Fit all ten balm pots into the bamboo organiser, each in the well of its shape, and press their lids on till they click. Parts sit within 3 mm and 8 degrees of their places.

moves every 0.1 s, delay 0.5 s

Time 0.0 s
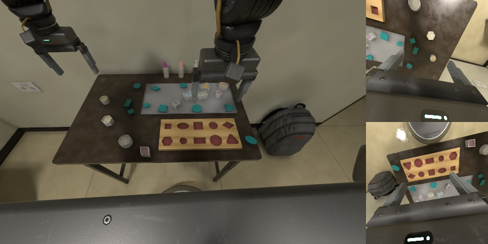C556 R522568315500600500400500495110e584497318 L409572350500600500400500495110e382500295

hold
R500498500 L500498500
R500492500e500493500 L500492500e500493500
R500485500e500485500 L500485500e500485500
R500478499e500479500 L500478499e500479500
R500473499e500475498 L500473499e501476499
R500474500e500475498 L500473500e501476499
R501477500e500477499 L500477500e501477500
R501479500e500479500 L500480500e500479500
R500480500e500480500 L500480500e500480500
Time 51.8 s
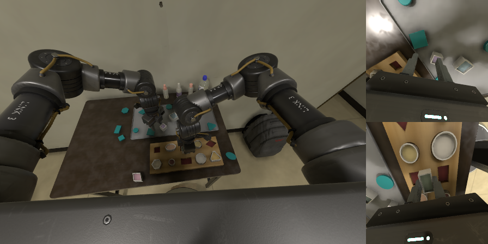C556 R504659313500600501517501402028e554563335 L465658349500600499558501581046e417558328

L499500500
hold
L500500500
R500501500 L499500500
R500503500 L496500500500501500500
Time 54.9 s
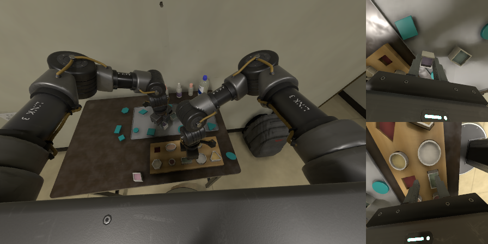C556 R509657310500600500514500401039e555562336 L474658350500600501560499580029e425559329

R532496541 L520496486500495500500
R532497541500498500500 L520497486500495500500e515499500
R531498540 L519497486500495500500e517497500
R531498541501498500500 L519497485500494500500e515500499
R530499540501498500500 L519497485499494500500e516502499
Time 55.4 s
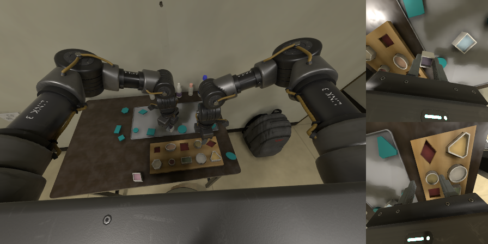C556 R525653331500600500517500402059e576554336 L483654343500600500553500585029e430558329

R528501537501498500500 L519498485499495500500e517502499
R524504530 L519499486500495500500e519497499
R518505523500499499500 L520499486500495500500e520492498
R509504512500499499500 L519500485500495500500e521497498
R502502504 L519501485500495500500e519501497
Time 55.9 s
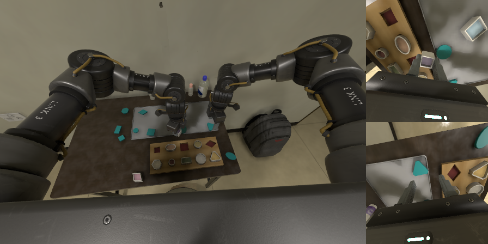C556 R542653352500600500521500402059e589551333 L493653336500600500544500590029e438559329

L518504486500495500500
L518505488500496500500
L511505492
L504503496
L500501499500500499500
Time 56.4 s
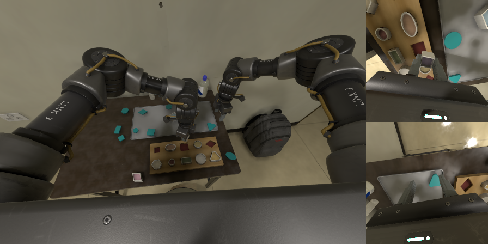C556 R551654364500600500523500403059e591551333 L503652328500600500536500593029e448556328

hold
hold
hold
hold
hold
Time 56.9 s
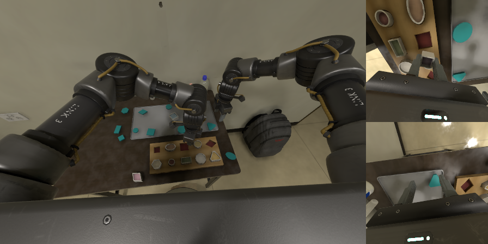C556 R551654364500600500523500403059e591551333 L509654324500600500531500595029e454559327

B500500503
B500500514
B500500531
L498500501 B500500547
R497500501 L497500501500499500500 B500500559
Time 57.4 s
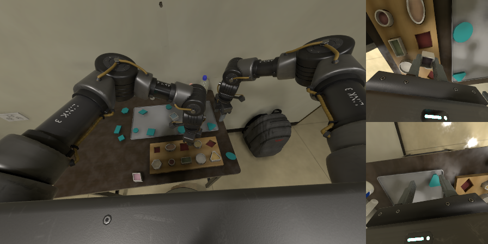C556 R551654364500600500523500403059e591551333 L509654324500600500531500595029e454560327

B500500567
R498499500 B500500571
B500500572
B500500568
B500500560
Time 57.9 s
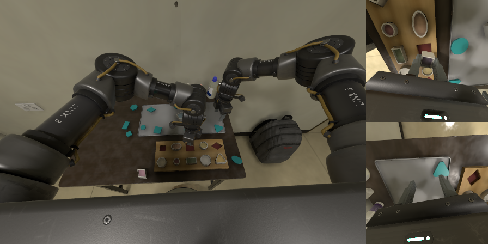C556 R550654364500600500523500403059e593551331 L509654324500600500531500595029e456560328

B500500548
R502500499 B500500533
B500500517
hold
R502500499 L502500499
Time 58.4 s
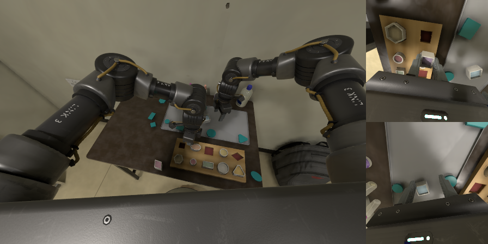C556 R550654364500600500523500403059e593551331 L509654324500600500530500595029e457560328

hold
R500500500 L500500500
hold
hold
hold
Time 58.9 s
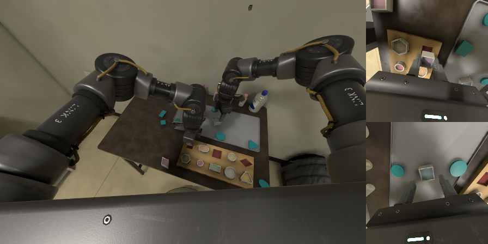C556 R551654364501600500523500403059e591551333 L509654324500600500530500595029e454560327

R500507500 L500507500
R499515500 L499514500
R499519500 L499518500
R499517501 L499517500
R499512500 L499511500
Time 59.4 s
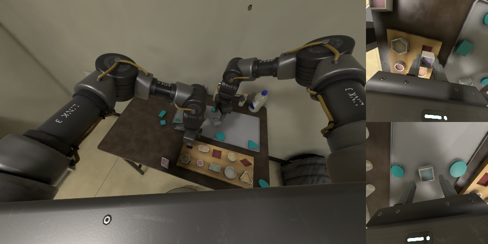C556 R551654364500600500523500403059e591552333 L509654324500600500530500595029e454560327

L500505500
R500501499 L500501500
hold
hold
hold
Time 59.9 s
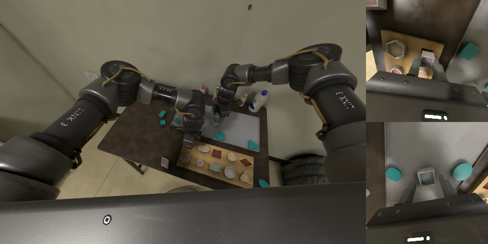C556 R550662364501600500523500403059e590556333 L509662324500600500530500595029e455564326

R500502500500503500500 L499501500
R500505500500505500500 L499503500
R500508500 L500506500
R499508501 L500509500
R500508500 L500509499
R500507500 L499508500
R500505500 L500505500
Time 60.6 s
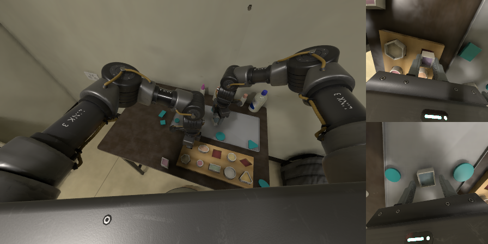C556 R550663364500600500522500402059e589558333 L509662324500600500530500595029e455566326

R499503500 L500503500
hold
hold
hold
R500500500500501500475 L500501500500500500515
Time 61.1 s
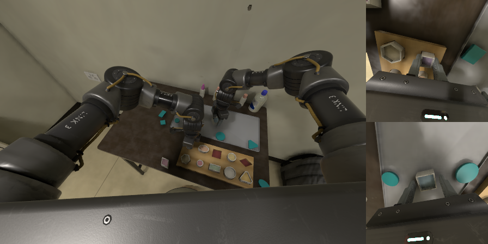C556 R550667364500600500519500402059e588561333 L509666324500600500530500595029e455568325

L500501500500500500511
R500500500500500500500
hold
hold
hold
R500494499 L499493499
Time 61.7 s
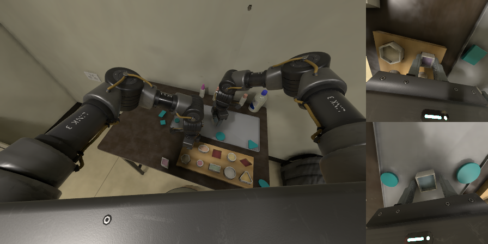C556 R550668365500600500518500402059e588562333 L509667324500600500530500595029e455569325

R500482498 L497482500
R499475492500502500500 L487474501
R498478481500505500500 L469473501
R496485472500508500500e514489496 L455477501500499500500e456479509
R496490469500509500500e512493497 L448482501
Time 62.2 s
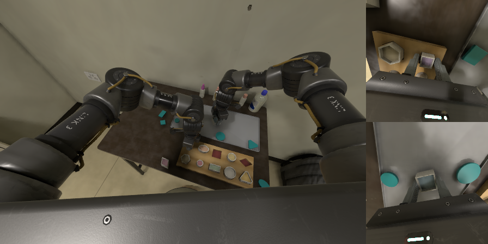C556 R550668364500600500518500402042e588562333 L509667324500600500530500595040e455569325

R495494468499509500500e511496496 L447486501
R496497467499509500500 L447488502
R496498467499509500500 L446490502499499501500
R496500467500508500500 L445492501
R496500467500508500500 L445492501500499500500
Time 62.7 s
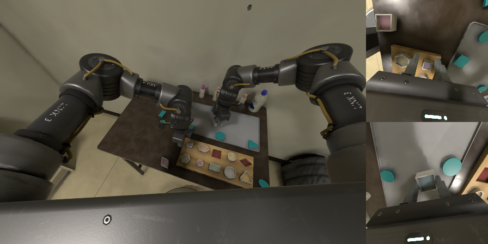C556 R549658356500600501510501401042e593555332 L495655325500600501530499595040e443561329

R496502466500509500500 L446493502
R496502467499509500500 L446494502500499500500e449490483
R496503467499509500500e498505501 L446495502e451490481
R496504467500508500500e495505502 L447496501e452492477
R496505468500508500500 L450497501500499500500e455494475
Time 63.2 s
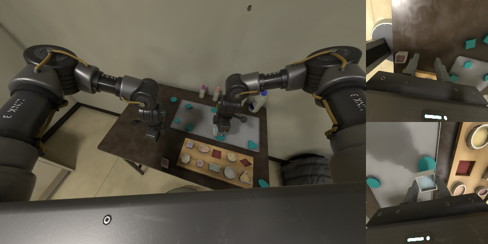C556 R547657339500600500495501400042e598556330 L467650325500600500529500596040e416555328

R497507470499508500500 L456500501
R497509474499507500500 L466503501
R498509482500505500500 L479504501
R499506491500503500500 L491503501
hold
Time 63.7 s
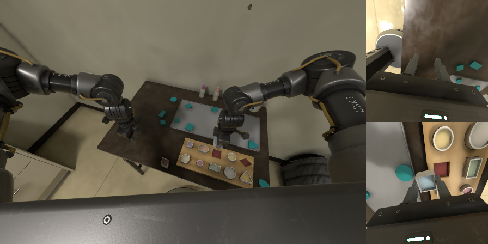C556 R545658322500600500479500402042e598559330 L439647326500600500528500596040e389549318

L500500500
hold
R500500500
hold
R500501500 L500500500
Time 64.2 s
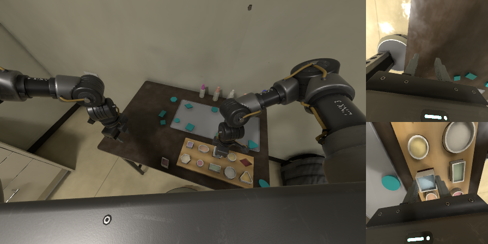C556 R544662312500600500469500405042e595565330 L427648327500600500527500596040e376549310

R501503501500501500500
R501505501
R500508500
R500509500
R500508500
R500506500
R500504500
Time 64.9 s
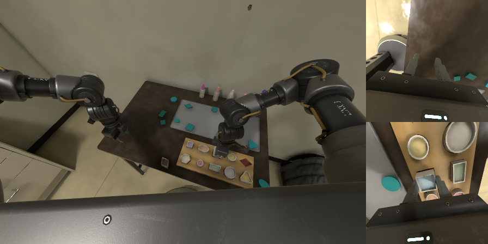C556 R544663313500600500469500405042e595565330 L427648327500600500527500596040e376549310

R500502500500500500515
R500501500500500500511
hold
hold
R500494500
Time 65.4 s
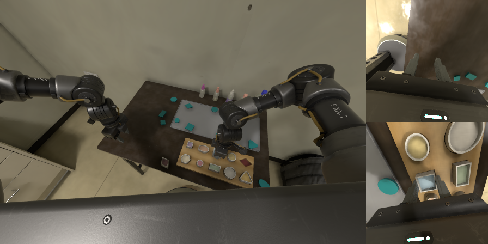C556 R544667313500600500469500405042e595568330 L427648327500600500527500596040e376550310

R500482500
R491475498
R474478495500501500500
R458485493500502500500e451491514
R449493491500502500500e442496513
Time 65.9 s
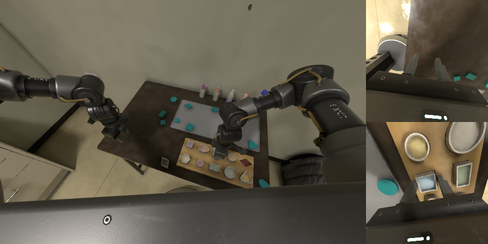C556 R544667313500600500469500405053e595569329 L427648327500600500527500596040e376550310

R447498491500502500500
R448501490500502500500
R448501490500502500500e440498501
R447502490500502500500e438491498
R447503491500502500500e443495494
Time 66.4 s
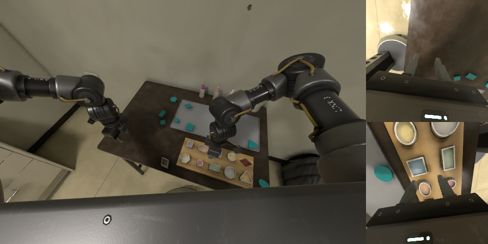C556 R532657311500600500467500406053e585563334 L426648327500600500527500596040e376549310

R447504490500502500500e448503490
R449505491500502501500e453508487
R451507491e456509485
R458508492500502501500
R468508494
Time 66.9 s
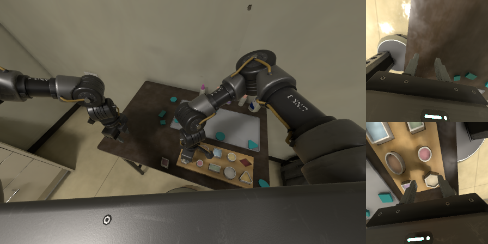C556 R505658306501600500463500407053e553562335 L427648327500600500527500596040e376550310

R480507497e485514491
R491504499e493510495
R498502500
hold
hold
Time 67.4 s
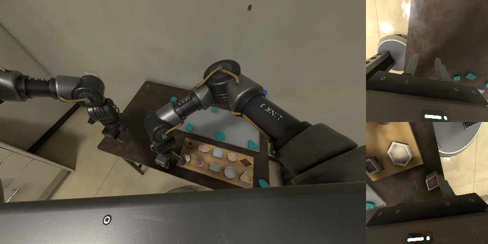C556 R481662301500600500460500408053e529565329 L427648327500600500527500596040e376550310

hold
R501504500
R501508500
R501511500
R500510500
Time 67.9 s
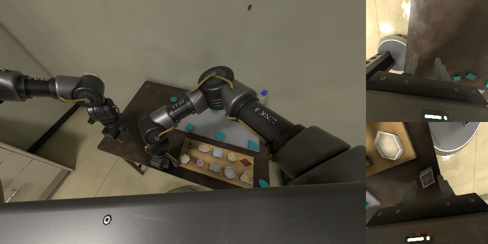C556 R477663301500600500460500408053e525569326 L427648327500600500527500596040e376550310

R500508500
R500505499
hold
R500501500
R500500500500500499473
hold
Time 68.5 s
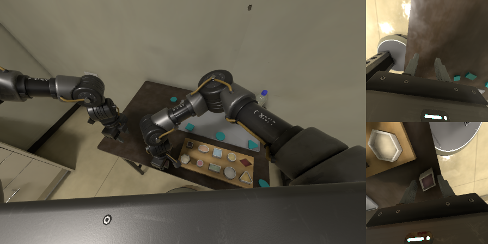C556 R477667301500600500460500408053e526572326 L427648327500600500527500596040e376550310

R500500500
hold
R501500500
hold
R501498500 L502500501499499500508
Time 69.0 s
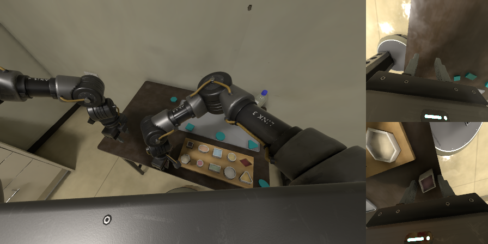C556 R477669301500600500460500408053e525573325 L427648327500600500527500596040e376550310

R503489501 L510502506
R509478502 L520504512500498500500
R524472506500496501500 L527506516
R538472509500492500500 L530506518500498500500
R548477510500490500500e543476518 L531506519
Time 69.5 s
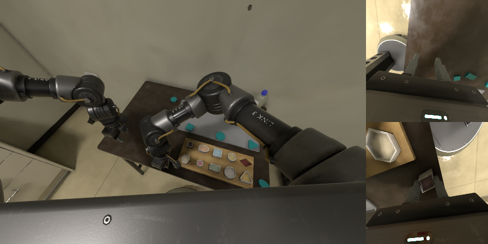C556 R477669301501600500460500408034e525573325 L427648327500600500527500596040e376550310

R552482509500490500500e546480515 L530506519500498500500
R554487507500490500500e549484512 L529506517
R555490506499490499500 L529506517501498500500
R556492505499490499500 L530506518501498500500
R555494503500490499500 L529507518
